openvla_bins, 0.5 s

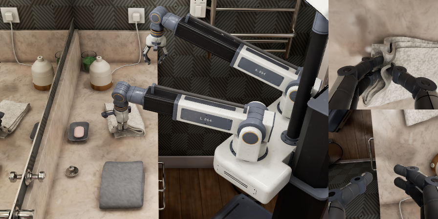R -48 -233 2050, -9 75 66, -100 -6 -7, 34, tips 0 -26 146, 12 25 147, -12 25 147. L -193 76 1889, -10 60 80, -30 -78 55, 1, tips 0 12 146, 12 -6 148, -12 -5 147. Camera 1308, 1 -78 -63

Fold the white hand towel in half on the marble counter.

128 128 128 128 128 128 69 128 128 128 128 128 128 128 128 128 126 102 126 120 130 125 0 128 128 128 128 128 128 128 128 128
